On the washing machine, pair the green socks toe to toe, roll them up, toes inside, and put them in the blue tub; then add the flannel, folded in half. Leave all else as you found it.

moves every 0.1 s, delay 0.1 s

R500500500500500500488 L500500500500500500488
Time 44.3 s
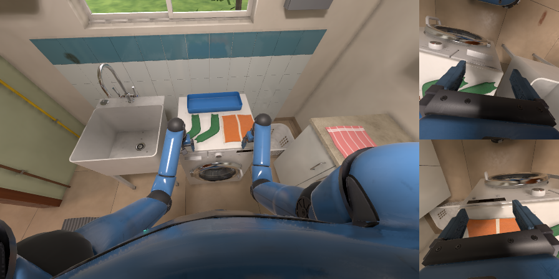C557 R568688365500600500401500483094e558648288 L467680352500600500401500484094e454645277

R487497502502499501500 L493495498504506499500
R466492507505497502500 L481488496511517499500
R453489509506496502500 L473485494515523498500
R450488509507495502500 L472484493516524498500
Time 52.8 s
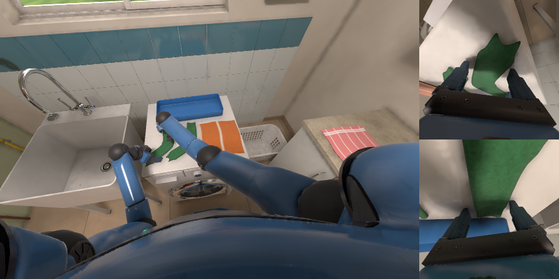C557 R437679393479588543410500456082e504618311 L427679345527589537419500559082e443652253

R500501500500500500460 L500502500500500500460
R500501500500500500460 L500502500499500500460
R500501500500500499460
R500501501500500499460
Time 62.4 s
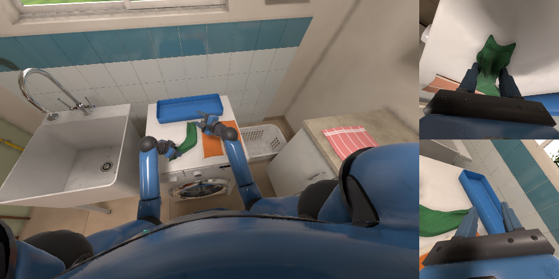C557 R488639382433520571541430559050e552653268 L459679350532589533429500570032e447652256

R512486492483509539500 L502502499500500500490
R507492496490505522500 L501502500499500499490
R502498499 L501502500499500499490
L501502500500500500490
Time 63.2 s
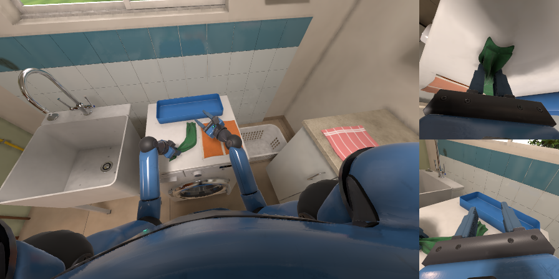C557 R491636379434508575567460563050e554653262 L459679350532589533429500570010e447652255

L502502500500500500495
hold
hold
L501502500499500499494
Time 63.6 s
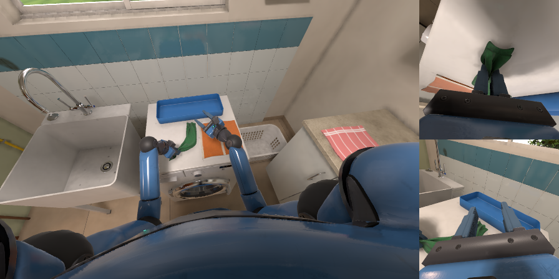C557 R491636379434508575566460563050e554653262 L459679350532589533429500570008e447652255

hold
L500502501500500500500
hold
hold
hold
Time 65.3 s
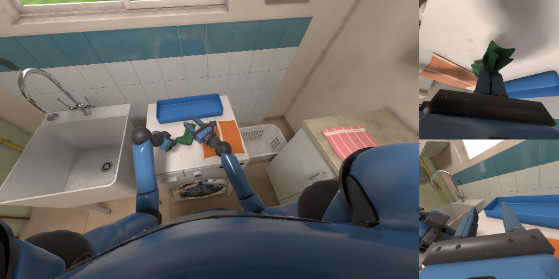C557 R473638370428496569565528570050e554653260 L454659358532585541425496566008e444649268

R463503483476494529500 L476465539504497500500
R462503488479494524500 L475466540504497500500
R462502493484494517500 L475466541505496499500
R462500497489494511500 L476468538505496499500
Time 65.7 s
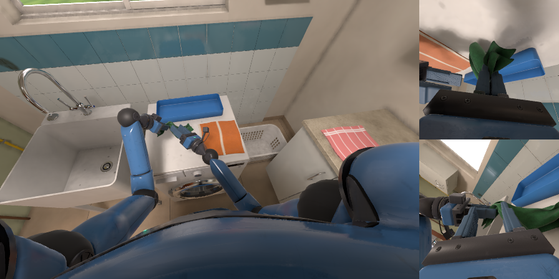C557 R457640363425488565538573557050e550653264 L444644375530582548422492562008e438641285

R462499502494495505500 L485480522
R465498505497496501500 L495493507
R479499503499497500500
R494500500 L501499499
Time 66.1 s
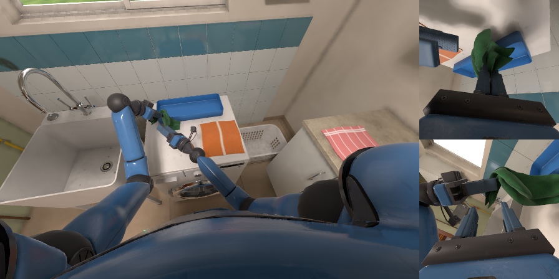C557 R441639365422488561529580552050e542651272 L438637384530580551420491560008e436637291

hold
hold
hold
hold
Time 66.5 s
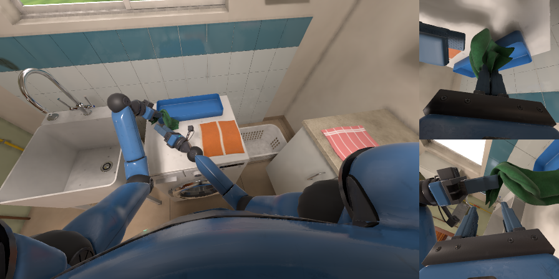C557 R440639365421488560528580553050e542651272 L438637384529580552420491560008e436637291

hold
hold
hold
hold
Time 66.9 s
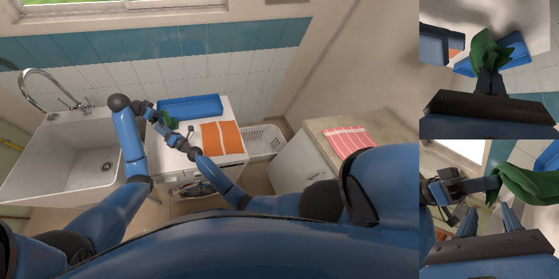C557 R441639365421488560528580553050e542651272 L439637383529580552420491560008e436637291

hold
hold
hold
hold
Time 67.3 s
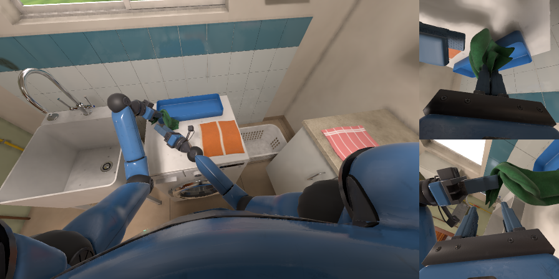C557 R441639365421488560528580553050e542651272 L439637383529580552420491560008e436637290

R493498506
R486497511500499499500
R483497513 L500500500
R483498513
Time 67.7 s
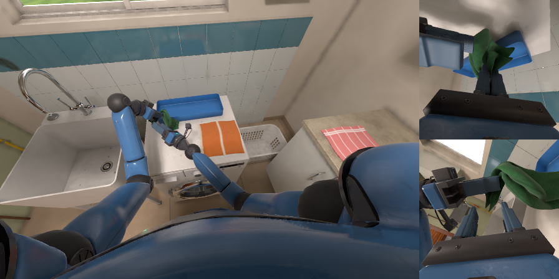C557 R436639369421489560529580553050e538650276 L439637383529580552420491560008e436637291

R483497513499500500500
R485497512
R491498507
R497500502500499499500
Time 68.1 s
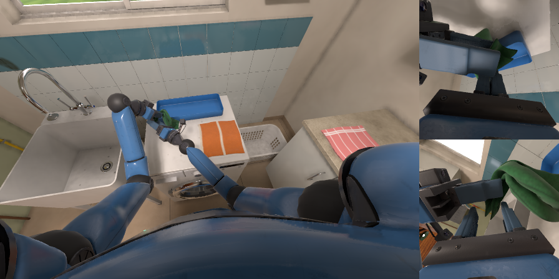C557 R429637373421489560529580552050e532647281 L439637383529580552420491560008e436637290

hold
R501499500500500500460
R500499500500500500460
R500500500500500500460
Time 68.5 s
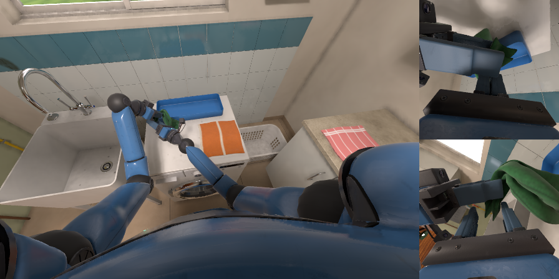C557 R429637373420490559529580552047e532647282 L439637383529580552420491560008e436637290

R500500500500500500460
R500500499500500500468
hold
hold
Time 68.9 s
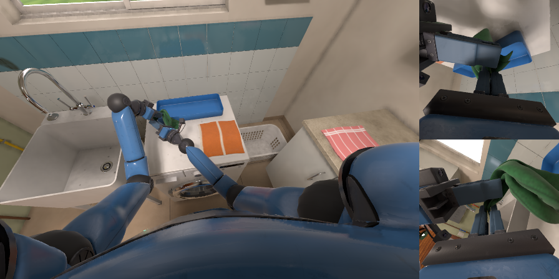C557 R429638373420490559529580552008e532647282 L439637383529580552420491560008e436637291

hold
R500499500
hold
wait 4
R501498499
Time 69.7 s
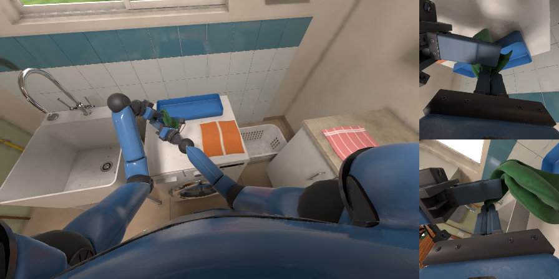C557 R429638373420490559529580552004e532647282 L439637383529580552420491560008e436637291

hold
R500498499
hold
hold
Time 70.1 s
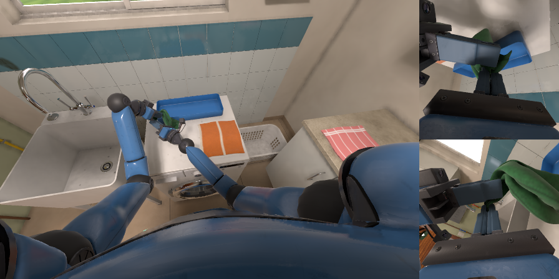C557 R429637373420490559529580552004e532647282 L439637383529580552420491560008e436637291

L500500500501500500540
L500500500501500500540
L500501500500500500540
L501501500500500500540
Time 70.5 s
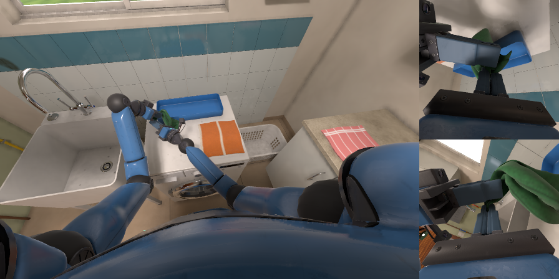C557 R429637373420490559529580552004e532647282 L438637383529580552420491560020e436638290

L501499500500500500530
L500499500
hold
hold
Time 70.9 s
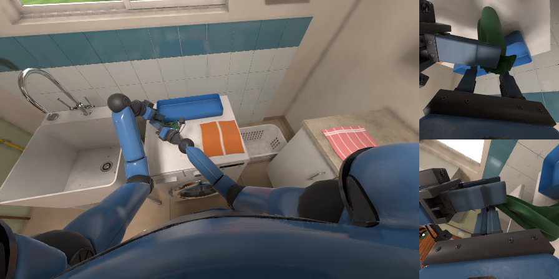C557 R429637373420490559529580553004e532647281 L439637383529580552420491560050e436637290

L499496500
L493481500
R500500500501500499500 L486466500501501501500
R500498499508498492500 L483464499502504502500
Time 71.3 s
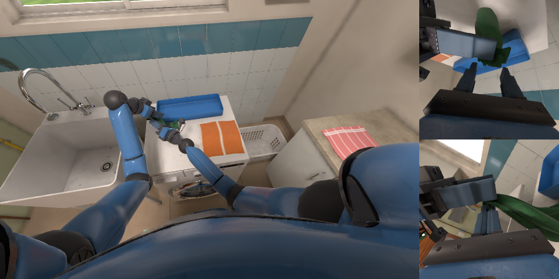C557 R429637373420490559529580553004e532647281 L435629383529580552421490560050e434634294

R500495499517494483500 L483471496504508504500
R500492500528490472500 L484481492507514508500
R500491500536488465500 L485488490509518510500
R500491500539487462500 L485491489510519510500
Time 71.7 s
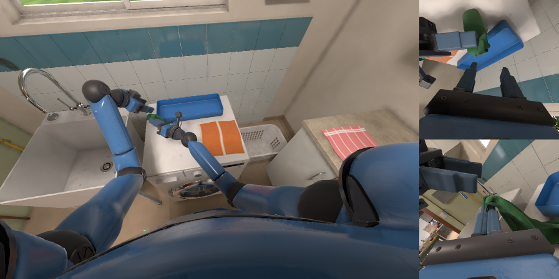C557 R429634373411502546544537582004e532646285 L428620381531578554436475572050e429631296

R500492500539487461500 L485492488511519510500
R500492500541487463500 L486494489511520511500
R500494500543487466500 L489497491510520511540
R500496500545488468500 L492501493510519511540
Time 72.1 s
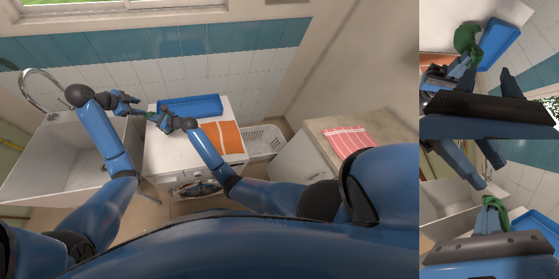C557 R430631373412527539526459588004e528643292 L422617376536574557465455582050e424632293

R500497499547487470500 L495504495510519511540
R500497499547486472500 L496506496510520511539
R500498500547485472500 L496507496510520511500
R500499500547484471500 L496507496510519510500
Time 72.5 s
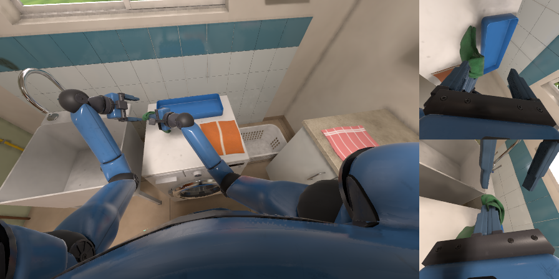C557 R429630373418536544481410538004e526642292 L420620374540572556499439579090e423634290

R500499500546484471500 L496506496511519510500
R500498499546484470500 L496506496511520511500
R500498499546485469500 L496506495510520511500
R500499500545485468500 L496507495510519511500
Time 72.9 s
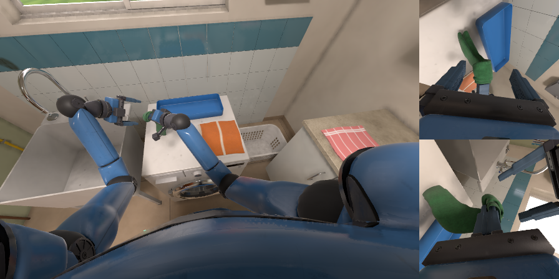C557 R430630373424539552440427467004e524642291 L418623372546570555531429564094e421635288

R500500500544485468500 L496507495510519511500
R500499500544486467500 L496507495510519511500
R500499500544487466500 L496506496510518510500
R500499500543488465500 L498504497506511506500
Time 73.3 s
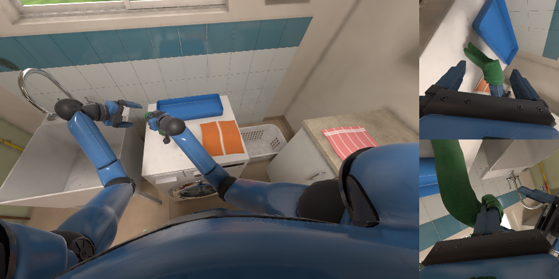C557 R429630373432538562433501426004e523642288 L416626370550569552558429539094e420635287

R500500499543488464500 L500501499502504502500
R501500500542489463500
R501500500541490461500
R500500500539490460500
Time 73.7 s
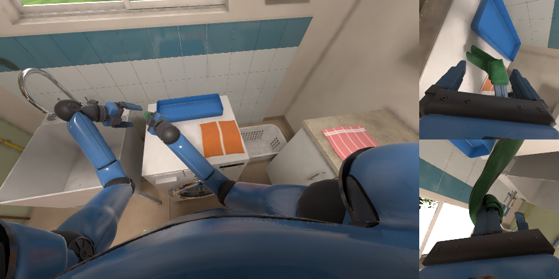C557 R430630373440531574469576443004e522643284 L416626370550569551561429536094e420635287

R500500499539491459500
R500500500539492459500
R500500500538493458500
R500501500537494458500
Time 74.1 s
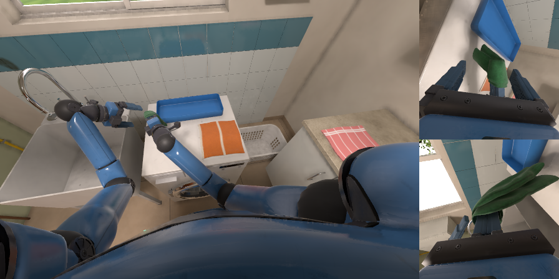C557 R430630373447521582531595496004e522644282 L416626370550569551561429536094e420635287

R500502499537495458500
R501502499537496457500
R500502500537496457500
R500502500537497457500
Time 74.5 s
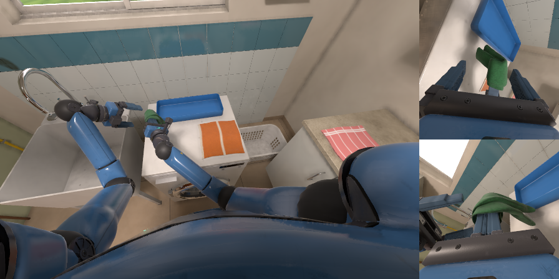C557 R429631373450507587579545542004e524645279 L416626370550569551561429536094e420635287

R501502500537498457500
R500503499536499456500
R500503500536500456500
R500503500537501457500
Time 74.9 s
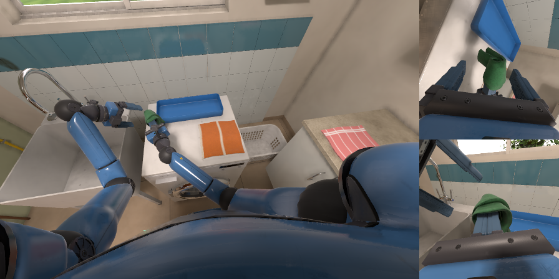C557 R429632373448492585581462545004e526646279 L416626370550569551561429536094e420635287

R501504500537501457500
R501505500537502457500
R500506500537503457500
R500506500537503457500
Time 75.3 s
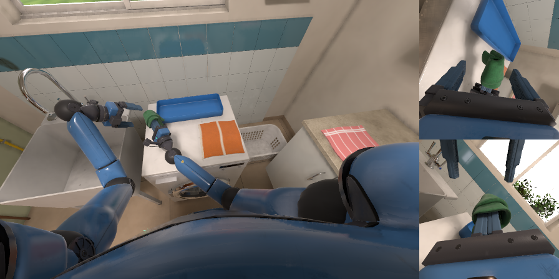C557 R429635373442482579534406503004e528647279 L416626370550569551561429536094e420635287

R501506500535503459500
R500505499529502467500
R500503500521501476500
R500501500511501487500
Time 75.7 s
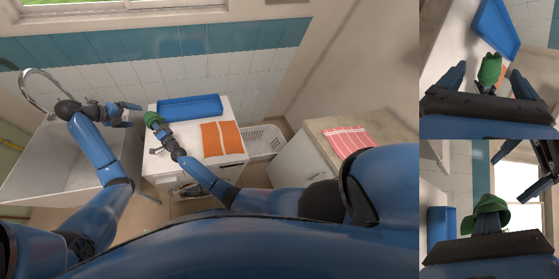C557 R429637373434480572484409461004e530647280 L416626370550569551561429536094e420635287

hold
hold
R500500500500500500500
hold
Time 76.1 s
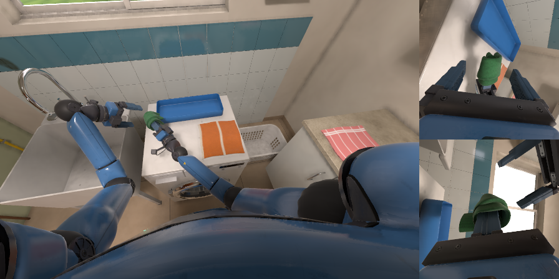C557 R429637373434480572481411458004e530647280 L416626370550569551561429536094e420635287

hold
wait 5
L513511506
L524522511
R501499500 L524523513
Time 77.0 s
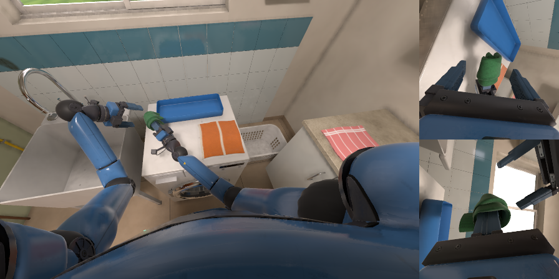C557 R429637373434480572481411458004e530647280 L420630372551569551561429536094e424637286

L518519513
L514518512
L512516511
L507509507
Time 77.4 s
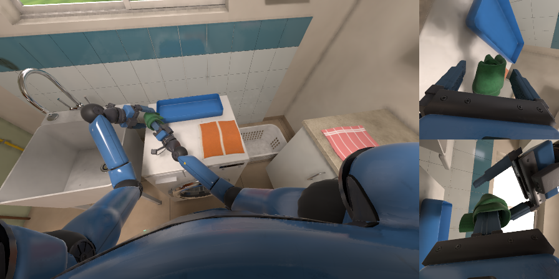C557 R429637373434480572481411458004e530647280 L428639378551569551561429536094e428639285

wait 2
L500499499500500500460
L500500499500500500460
L500500500500500500460
hold
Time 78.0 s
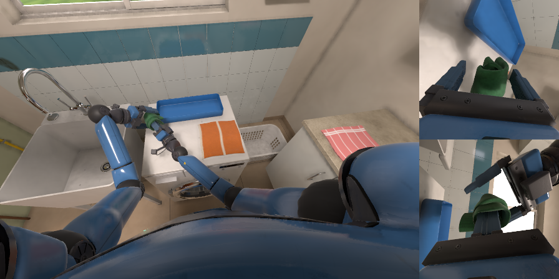C557 R429637373434480572481411458004e530647280 L429640379550569551561429536094e428639285

hold
L500499499500500500460
L500499499500500500460
L500500500500500500490
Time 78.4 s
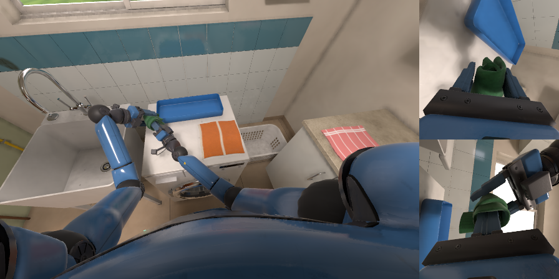C557 R429637373434480572481411458004e530647280 L429640379550569551561429536054e428639285

L500500500500500500490
L500500500500500500490
hold
L500500499500500500490
L500500499500500500490
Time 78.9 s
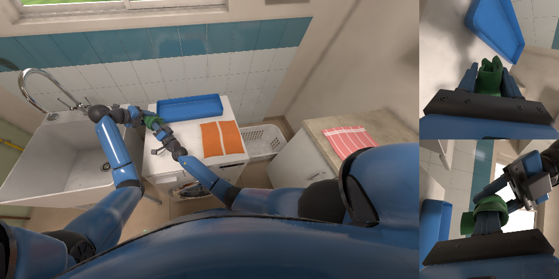C557 R429638373434481572481411458004e530647279 L429640379551569551560429536045e428639285

L500500499500500500490
L500500499500500500490
L500501499500500500490
L500501498500501500490
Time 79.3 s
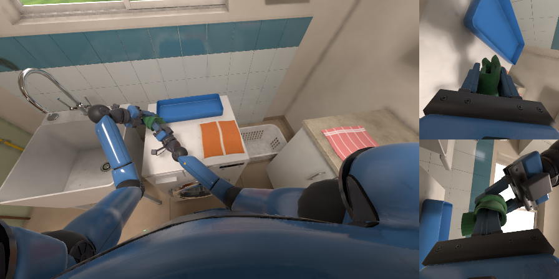C557 R430638373434480572481411458004e530647279 L429640379550569552560429536038e428639285

L500501498500501501490
L501501498500500501490
L502501498499500500490
L502501498499501500490
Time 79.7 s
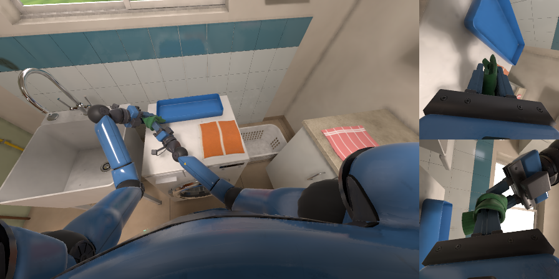C557 R430638373434480572481411458004e530647279 L428640379550569552560429536025e428639285

L502500498500501500490
L502500498500501500490
L502500498499501500490
L503500498499501500491
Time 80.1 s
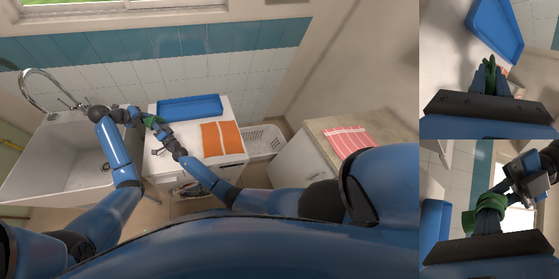C557 R430637373434480572481411458004e530647279 L428640379550569552560429536019e428639285

L503500498500501500491
L503501498500501500491
hold
R498499502500500499510
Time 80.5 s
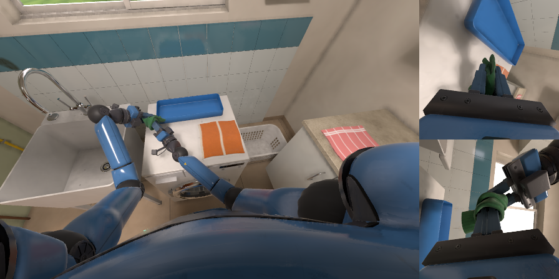C557 R430638373434480572481411458004e530647279 L428640379550569552561429536018e428639285

L502500498
hold
hold
hold
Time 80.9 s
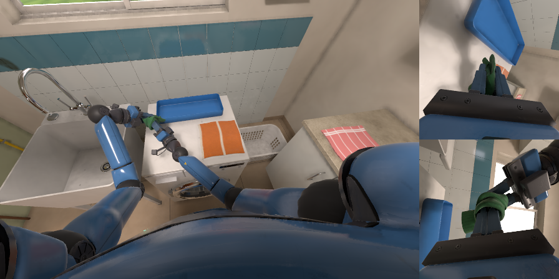C557 R430638373434481572481411459011e530647279 L428640379550569552561429536017e428639285

hold
R500499500
R506501493
R513503485
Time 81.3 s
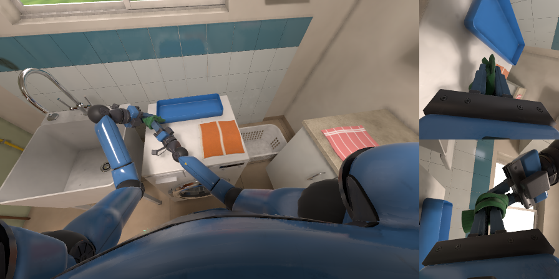C557 R431638371434481572481411458013e532648278 L429640379550569552561429536017e428639285

R517505481
R518506480501500500500
R517505480501500501500
R517504482499500504538 L501499502499497498500
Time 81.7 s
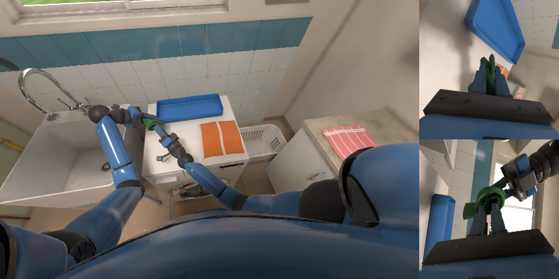C557 R439640363434480572481411458014e540651271 L429640379550569552561429536017e428639285

R517502491492501510500 L504499510495487492500
R519501500484502517500 L508499519491478486500
R525501505475502527500 L509498522490474483500
R532501506469503536500 L509498522490473483500
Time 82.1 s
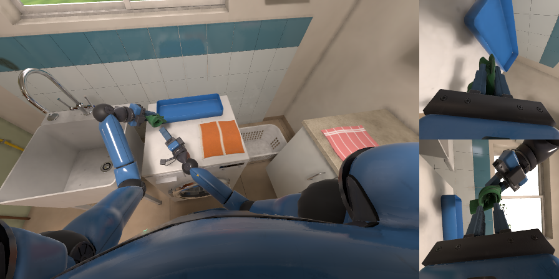C557 R448641362441481578505402480036e545652266 L432640386547567557534426558017e430639287

R534501506468505540500 L509499521489473483500
R534501505468506541500 L509499521489473483500
R534502506468506541500 L508499521490473483500
R534502506468506541500 L508499521490473483500
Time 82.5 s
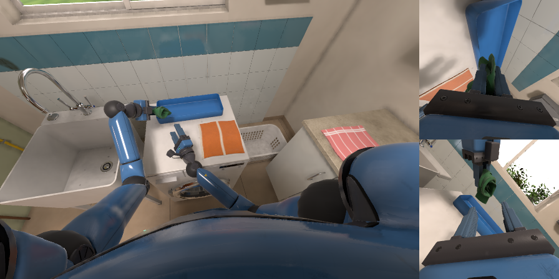C557 R463642364457491590562425523052e551653262 L436640395539566564488434574017e433638289

R534501506469507541500 L508499521489473483500
R534502506469508541500 L508501521489473483500
R535502506470508541500 L508503520490473484500
R535502506470509541500 L508505520490473484500
